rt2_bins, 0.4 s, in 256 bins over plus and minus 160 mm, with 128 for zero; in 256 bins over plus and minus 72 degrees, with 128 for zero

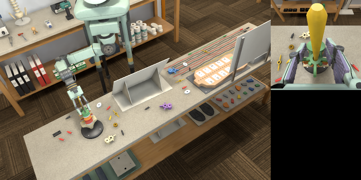R 772 -140 954, 65 36 -67, 49 -87 0, 49. Base. Camera 1714 262 2039, -70 -5 -71, 4 99 -11

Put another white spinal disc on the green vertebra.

0 125 126 131 128 128 128 133 128 128 128
